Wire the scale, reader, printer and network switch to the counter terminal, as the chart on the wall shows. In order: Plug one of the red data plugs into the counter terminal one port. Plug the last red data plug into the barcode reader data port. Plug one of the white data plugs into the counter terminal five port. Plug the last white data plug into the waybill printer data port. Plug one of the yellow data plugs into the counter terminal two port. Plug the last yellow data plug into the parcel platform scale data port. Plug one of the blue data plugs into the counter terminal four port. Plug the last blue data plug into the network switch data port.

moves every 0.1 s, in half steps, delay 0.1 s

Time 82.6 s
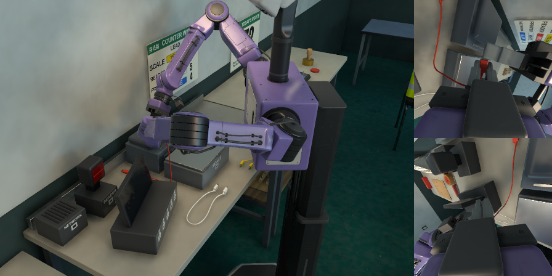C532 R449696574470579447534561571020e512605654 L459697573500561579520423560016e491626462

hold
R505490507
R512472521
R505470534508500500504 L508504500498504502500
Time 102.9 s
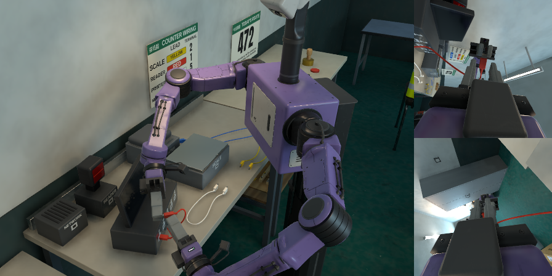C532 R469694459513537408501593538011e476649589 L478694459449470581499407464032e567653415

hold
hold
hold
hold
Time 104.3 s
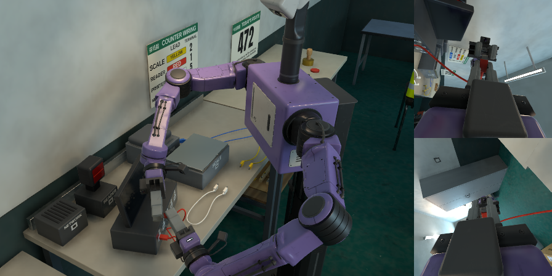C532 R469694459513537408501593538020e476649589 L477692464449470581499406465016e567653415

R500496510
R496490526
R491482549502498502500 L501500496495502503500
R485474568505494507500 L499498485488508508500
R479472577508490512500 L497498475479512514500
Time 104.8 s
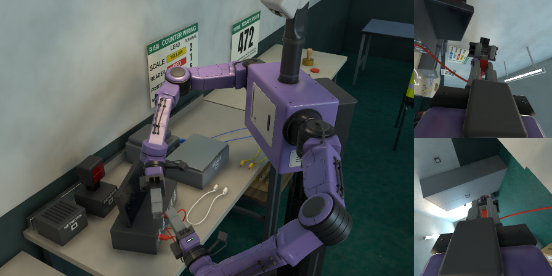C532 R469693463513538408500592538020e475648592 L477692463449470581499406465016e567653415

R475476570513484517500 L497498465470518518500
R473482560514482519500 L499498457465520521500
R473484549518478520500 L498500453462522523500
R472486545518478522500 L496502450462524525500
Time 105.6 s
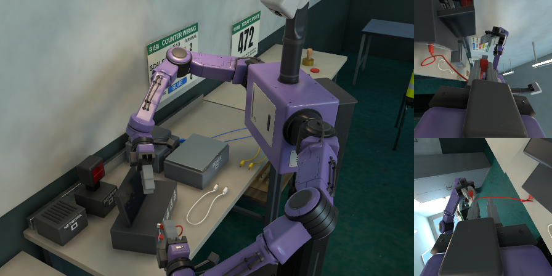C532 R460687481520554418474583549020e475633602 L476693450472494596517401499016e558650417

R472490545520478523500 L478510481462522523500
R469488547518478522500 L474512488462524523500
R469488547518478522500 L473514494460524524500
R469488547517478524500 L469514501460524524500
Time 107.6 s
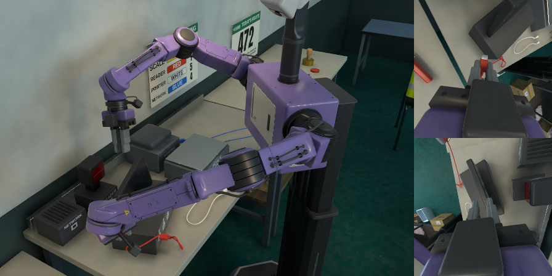C532 R435677519506594467409519538020e481617604 L444707457501583556585470543016e522638441

R468486544518480522500 L444520523462522525500
R471486541516482520500 L448516523464522523500
R476488536515484517500 L455514521469518522500
R482492527510488512500 L466508515476514515500
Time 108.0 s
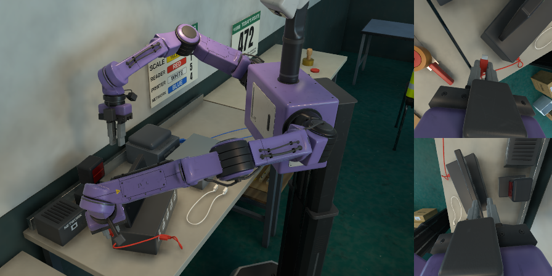C532 R430675526498597476404505528020e482614605 L434711461495593537593490536016e517636448

L480504508486508509500
L491502502
hold
hold
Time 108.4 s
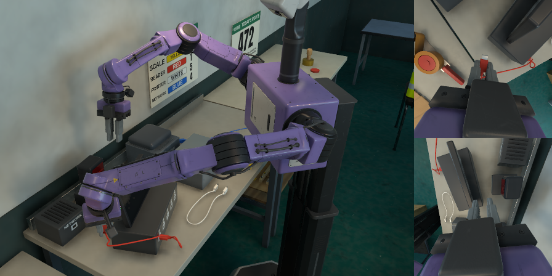C532 R428674529494598480403499523020e482613605 L430712463491596528595500531016e515635452

hold
B501500498
B508500488
B519500471
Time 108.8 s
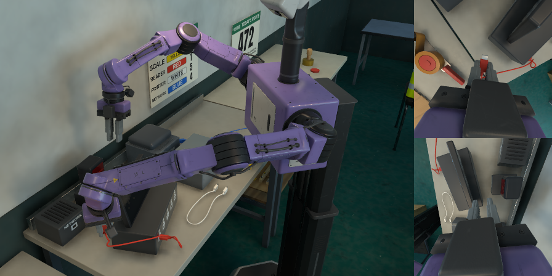C532 R428674529494598480403498523020e482613605 L430712463491596528595500531016e515635452

R493502503 L493502503 B529499454
B533498445
B530498450
R499502506 B519499468
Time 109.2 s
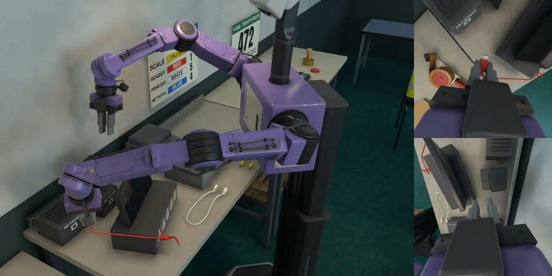C532 R416674543491598481406498533020e479613613 L412712477494596529598500521016e495635457

hold
R521490490 L516490491
L519488490501500504500
R511494494
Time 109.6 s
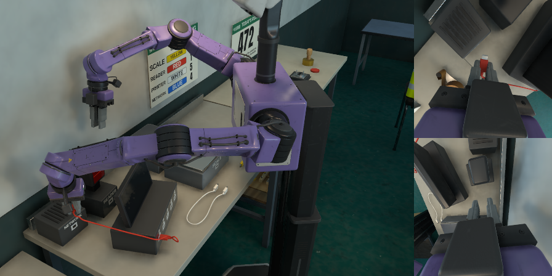C532 R410675553491598481408499539020e478613618 L401712487496596529599500515016e485635461

hold
hold
hold
hold
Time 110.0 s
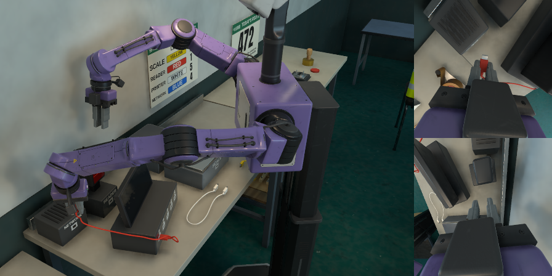C532 R411674551491598481408499538020e478613617 L403712485495596529599501515016e485635461

hold
hold
hold
hold
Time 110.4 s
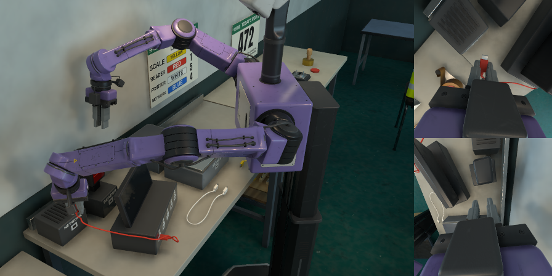C532 R412674551490598481408498538020e478613617 L403711485495596529599501515016e485635461

hold
hold
hold
R493520484500500500540 L510494529
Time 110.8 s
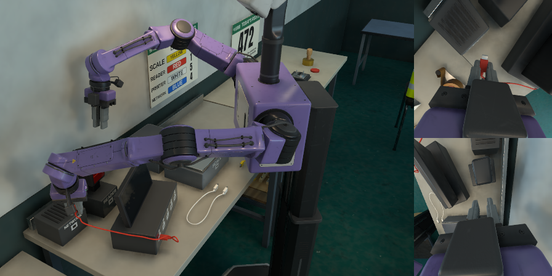C532 R411674551491598481408499538020e478613617 L403712485495596529599501515016e485635461

R480544469500500500540 L517492561
R466574448500500500540 L524488597
R461588436500500500530 L528488617
R462586439 L530488615500498500500
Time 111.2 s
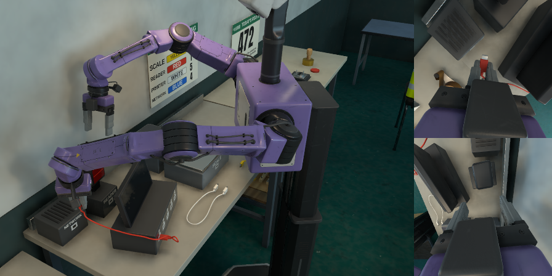C532 R409679547491598481408499538078e475616613 L405711493495596529599501515016e485631462

R470572449 L528490598
R481548467 L519492565
hold
hold
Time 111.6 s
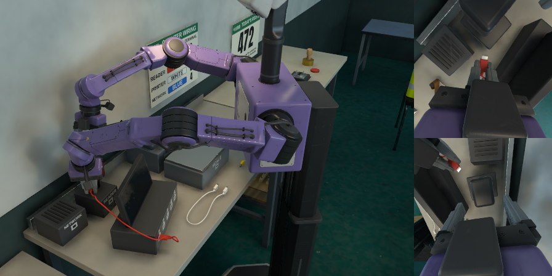C532 R404692538492598481408499538090e472626601 L409709509494596528599501516016e485626467

R498502498
hold
hold
R499526494 L500498492500504500500
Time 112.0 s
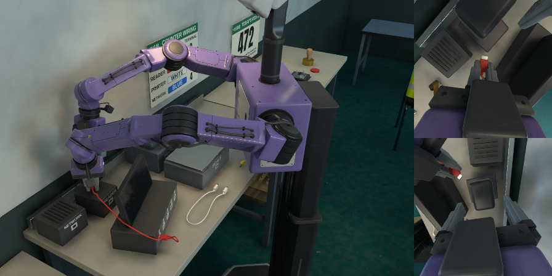C532 R403693537491598481408499538090e472627600 L410709511494596529599501516016e485626468

R498554489 L501496486500508500500
R496580483500498502500 L503496478500510500500
R494588480 L503496478500510500500
R494584482 L504498482
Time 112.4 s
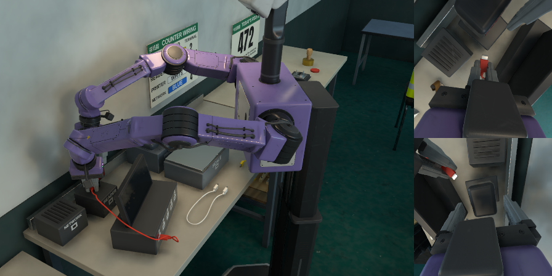C532 R403701536491598481408499538090e471630598 L410708508495596529599501512016e485626467

R495570485e494550478
R498546491
R499524496
hold
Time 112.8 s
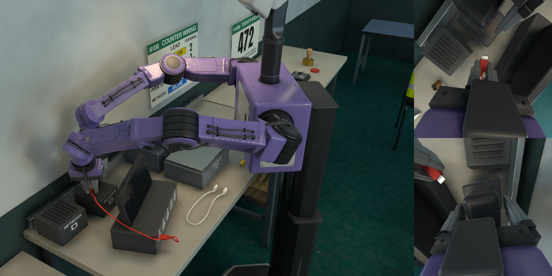C532 R402712533490598481407498538090e470638595 L410708507496596529599501510016e486626465

R500502500502500500460
R500500500502500500460 L500500500
R500500500500500500460
R502500498500500500490
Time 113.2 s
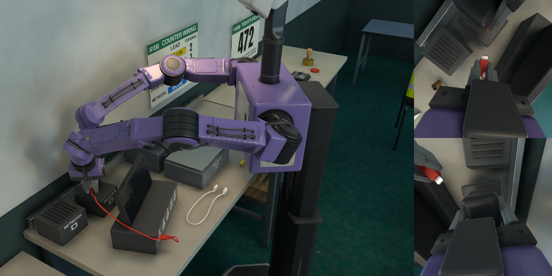C532 R402712534490598482407498538064e470639594 L410708507496596529599501510016e486626465

R502500498500500500490
R502500498500500500490
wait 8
R504496501500506500500
R505492503500512500500
R509492506500526500500
R510490508500536500500
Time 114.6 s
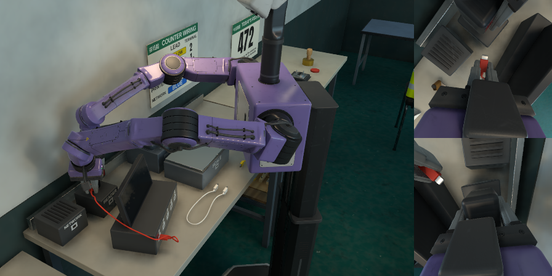C532 R402712534490598482409498541065e470638595 L410708507496596529599501510016e486626466

R510490510500546500500
R508490510500548500500
R508492510500550500500
R510492510500550498500
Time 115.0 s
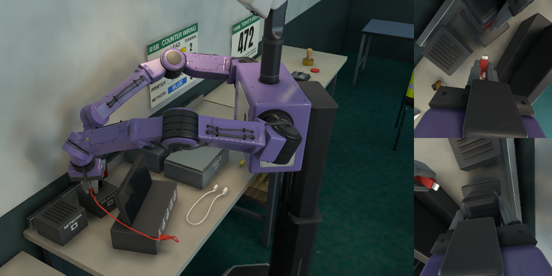C532 R403712535485598485421498562065e470633596 L410708507496596529599501510016e486626465

R512492511502550500500
R512492511502550500500e507472495
R512492509500550500500
R512492511500550500500
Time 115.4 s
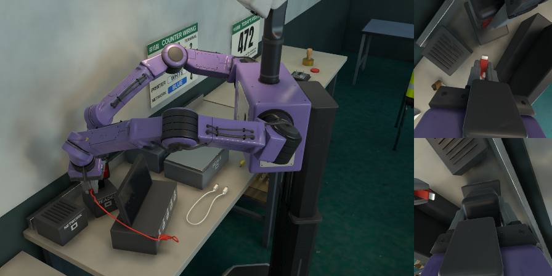C532 R405712536482598489441498581065e472629595 L410708507496596529599501510016e486626466

R512492513500550498500
R514492511500550498500
R514490511502550500500
R514490509500548500500
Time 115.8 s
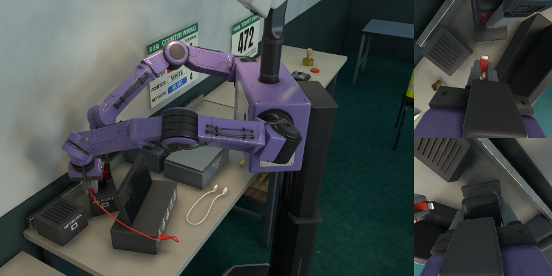C532 R406712538479598495466498594065e473625594 L410708507496596529599501510016e486626466

R513492507500538500500
R510494508500528498500
R507500506500518500500
R505506503
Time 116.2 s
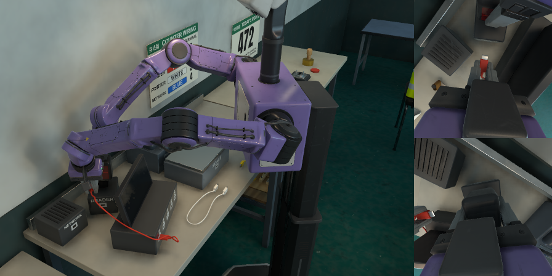C532 R407712539479598499487498599065e475622591 L410708507496596529599501510016e486626466

hold
hold
hold
hold
R504508499 L503522505
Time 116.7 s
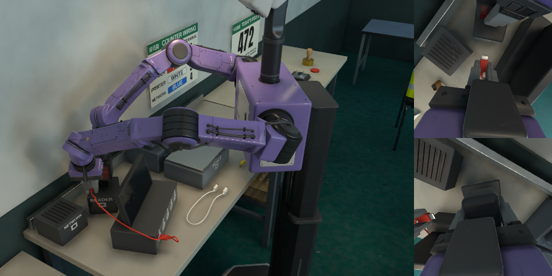C532 R407712539479598500490498599065e475622590 L410708507496596529599501510016e486626466

L504548509
L505578513
R504510501 L505592515
L506602518
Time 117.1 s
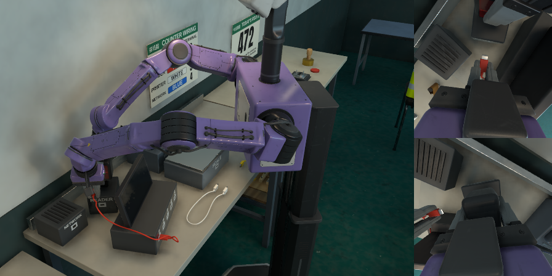C532 R407712539479598500490498599065e475622590 L411716508496596529599501510016e485629467

R504512501 L506602518500498500500
L506596520
R504514499 L504584521
L501564525
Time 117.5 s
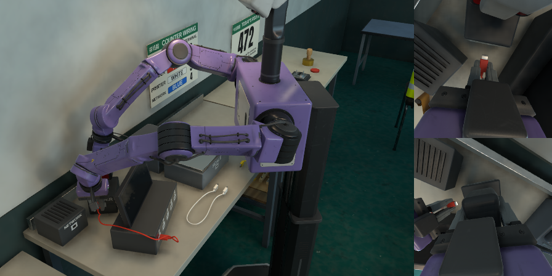C532 R407712539479598500490498599065e475622590 L412732511497596529599500511016e482638470

L498542526
L498522520
L497510512
hold
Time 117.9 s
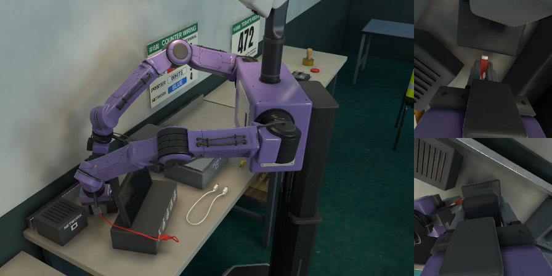C532 R407712539479598500490498599065e475622590 L412739514497596528599500511016e481644474

hold
hold
R505506495 L499502487
R504498489 L500502473
R507496477 L503502460
